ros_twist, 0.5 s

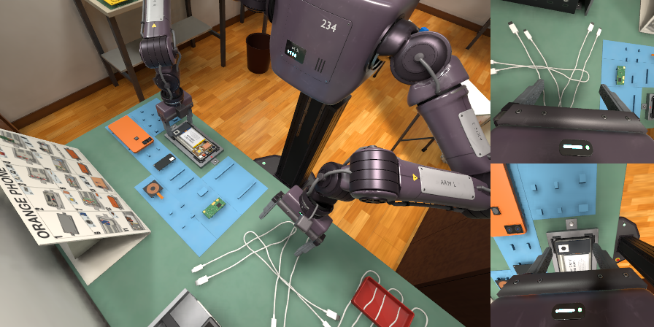R 374 -289 43, 1 0 -100, -100 -2 -1, 80. L 450 223 126, 40 -15 -91, -3 -99 15, 110. Base. Camera 677 269 719, -43 -35 -83, -69 72 6

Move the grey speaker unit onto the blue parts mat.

right_twist: {linear: {x: -0.004, y: -0.002, z: -0.021}, angular: {x: 0.00, y: 0.00, z: 0.00}}
right_gripper: {position: 0.062}
left_twist: {linear: {x: 0.001, y: 0.001, z: 0.000}, angular: {x: 0.00, y: 0.00, z: 0.00}}
left_gripper: {position: 0.110}
cmd_vel: {linear: {x: 0.000, y: 0.000}, angular: {z: 0.000}}
